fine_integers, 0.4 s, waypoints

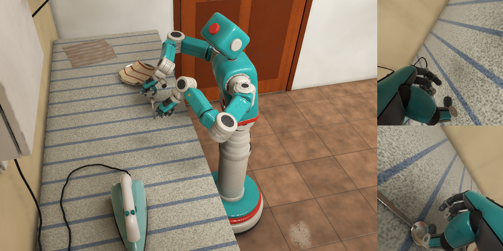R 402 -87 46, 1 0 -100, 99 -12 1, 14, tips 11 13 72, 11 45 72, 4 29 49, -6 27 43, -14 26 39. L 370 145 111, 0 0 -100, -100 0 0, 12, tips 11 -16 72, 11 -46 73, 4 -28 49, -6 -26 43, -14 -26 39. Camera 531 1180 994, -18 -73 -66, -97 23 1
40189,-8732,4628,23460,20793,14,1368,1069,1345,7164,1119,4524,7245,394,2882,4855,-643,2674,4336,-1416,2572,3895,36977,14489,11117,-22186,22237,19,1160,1109,-1563,7223,1138,-4583,7256,390,-2843,4882,-616,-2636,4319,-1365,-2607,3929

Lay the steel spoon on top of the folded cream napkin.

39128,-6161,3345,22814,21501,-3,1426,1111,1367,7218,1087,4766,7255,394,2912,4906,-645,2705,4312,-1418,2538,3937,36989,14508,11129,-22179,22232,24,1166,1112,-1497,7233,1143,-4638,7265,390,-2840,4887,-620,-2642,4322,-1348,-2606,3934
